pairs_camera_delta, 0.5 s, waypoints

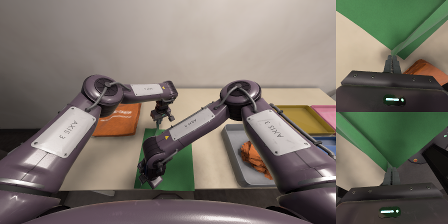R -98 306 567, -24 59 77, 65 69 -32, 2. L -57 66 764, -17 63 76, -83 32 -45, 2. Base. Head 0 50. Camera 725, 1 -64 -77

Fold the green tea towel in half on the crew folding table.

R: position x=+6 y=+0 z=-1 rotation rx=+0.0 ry=-0.3 rz=+0.4 grip=-2 | L: position x=+7 y=+0 z=-1 rotation rx=+0.0 ry=-0.4 rz=+0.4 grip=-2 | base forward=-14 left=-107 turn_left=-0.2 | head pan=-0.1 tilt=+0.0
